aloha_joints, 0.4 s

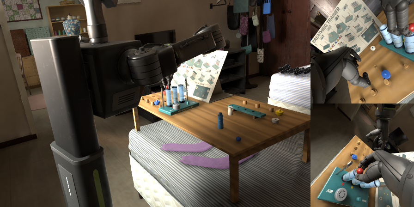R joints 100 9 -107 87 95 -38 8, 495 135 354, 0 0 -100, 33 94 0, 17, tips 13 23 105, 20 53 105, 5 54 105, -8 34 54, -18 33 49. L joints 112 65 -123 108 76 -41 30, 541 277 351, 0 0 -100, -94 34 0, 24, tips 13 -14 90, 13 -64 91, 5 -37 62, -8 -34 56, -18 -33 50. Torso joints 676. Base. Camera -429 -802 698, 63 71 -31, 72 -68 -10
[1.959, 1.136, -2.154, 1.889, 1.333, -0.715, 0.530, 0.30, 0.013, -0.014, 0.090, 0.013, -0.064, 0.091, 0.005, -0.037, 0.062, -0.008, -0.034, 0.056, -0.018, -0.033, 0.050, 1.740, 0.150, -1.876, 1.525, 1.663, -0.661, 0.144, 0.21, 0.013, 0.023, 0.105, 0.020, 0.053, 0.105, 0.005, 0.054, 0.105, -0.008, 0.034, 0.054, -0.018, 0.033, 0.049, 0.676, 0.000, 0.000, 0.000]

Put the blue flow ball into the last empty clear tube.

[1.959, 1.136, -2.154, 1.889, 1.333, -0.715, 0.529, 0.30, 0.013, -0.014, 0.091, 0.013, -0.064, 0.091, 0.005, -0.037, 0.062, -0.008, -0.034, 0.056, -0.018, -0.033, 0.050, 1.740, 0.150, -1.876, 1.525, 1.664, -0.661, 0.144, 0.34, 0.013, 0.019, 0.105, 0.020, 0.059, 0.105, 0.005, 0.060, 0.105, -0.008, 0.034, 0.055, -0.017, 0.033, 0.049, 0.676, 0.000, 0.000, 0.000]
